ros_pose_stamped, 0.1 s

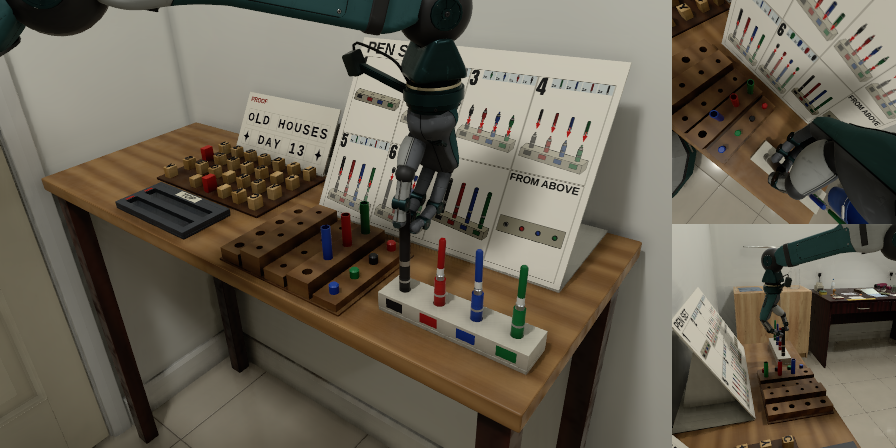R 661 -201 928, -55 -21 -80, 76 27 -59, 9, tips 15 34 124, 25 59 126, 6 56 124. Camera 322 -692 1257, 39 78 -48, 88 -48 -7
pose: {position: {x: 0.6607, y: -0.2005, z: 0.9281}, orientation: {x: -0.545, y: -0.778, z: 0.258, w: 0.176}}
gripper: {position: 0.0090}
thumb: {thumb_x: 0.0155, thumb_y: 0.0337, thumb_z: 0.1235}
index: {index_x: 0.0250, index_y: 0.0593, index_z: 0.1255}
middle: {middle_x: 0.0063, middle_y: 0.0562, middle_z: 0.1239}

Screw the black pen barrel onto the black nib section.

pose: {position: {x: 0.6523, y: -0.1969, z: 0.9268}, orientation: {x: -0.553, y: -0.780, z: 0.250, w: 0.152}}
gripper: {position: 0.0004}
thumb: {thumb_x: 0.0164, thumb_y: 0.0464, thumb_z: 0.1191}
index: {index_x: 0.0223, index_y: 0.0488, index_z: 0.1217}
middle: {middle_x: 0.0060, middle_y: 0.0529, middle_z: 0.1231}
